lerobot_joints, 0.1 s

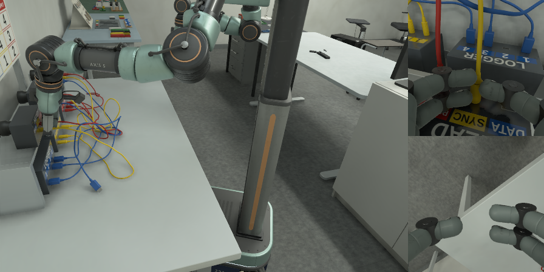R joints -14 12 124 12 -105 -75, 348 -272 168, 8 1 -100, 14 99 2, 24, tips 0 -21 129, 12 20 130, -12 20 131. L joints 5 41 85 47 -73 -63, 507 464 158, 32 -9 -94, -48 85 -24, 3, tips 0 12 131, 12 -8 131, -12 -11 132. Torso joints 887. Base. Camera -32 1042 580, 15 -83 -53, -98 -20 5
{"right_j1.pos": -13.8, "right_j2.pos": 12.1, "right_j3.pos": 123.9, "right_j4.pos": 12.3, "right_j5.pos": -104.6, "right_j6.pos": -75.0, "right_grip.pos": 19, "right_thumb_x.pos": 0.0, "right_thumb_y.pos": -21.2, "right_thumb_z.pos": 129.2, "right_index_x.pos": 11.5, "right_index_y.pos": 20.0, "right_index_z.pos": 130.1, "right_middle_x.pos": -11.5, "right_middle_y.pos": 20.1, "right_middle_z.pos": 130.5, "left_j1.pos": 4.6, "left_j2.pos": 40.9, "left_j3.pos": 84.9, "left_j4.pos": 47.3, "left_j5.pos": -72.6, "left_j6.pos": -63.3, "left_grip.pos": 3, "left_thumb_x.pos": 0.0, "left_thumb_y.pos": 11.5, "left_thumb_z.pos": 130.8, "left_index_x.pos": 11.5, "left_index_y.pos": -7.5, "left_index_z.pos": 130.9, "left_middle_x.pos": -11.5, "left_middle_y.pos": -10.5, "left_middle_z.pos": 131.7, "t1.pos": 886.6, "forward.pos": 0.0, "left.pos": 0.0, "turn_left.pos": 0.0}

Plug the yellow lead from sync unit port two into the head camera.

{"right_j1.pos": -13.8, "right_j2.pos": 12.1, "right_j3.pos": 123.9, "right_j4.pos": 12.2, "right_j5.pos": -104.6, "right_j6.pos": -75.1, "right_grip.pos": 19, "right_thumb_x.pos": 0.0, "right_thumb_y.pos": -21.7, "right_thumb_z.pos": 129.5, "right_index_x.pos": 11.5, "right_index_y.pos": 19.8, "right_index_z.pos": 130.0, "right_middle_x.pos": -11.5, "right_middle_y.pos": 20.7, "right_middle_z.pos": 130.7, "left_j1.pos": 3.7, "left_j2.pos": 41.4, "left_j3.pos": 86.3, "left_j4.pos": 47.3, "left_j5.pos": -72.1, "left_j6.pos": -62.4, "left_grip.pos": 0, "left_thumb_x.pos": 0.0, "left_thumb_y.pos": 3.5, "left_thumb_z.pos": 123.8, "left_index_x.pos": 11.5, "left_index_y.pos": -4.5, "left_index_z.pos": 126.9, "left_middle_x.pos": -11.5, "left_middle_y.pos": -4.5, "left_middle_z.pos": 126.7, "t1.pos": 886.7, "forward.pos": 0.2, "left.pos": 0.1, "turn_left.pos": 0.0}
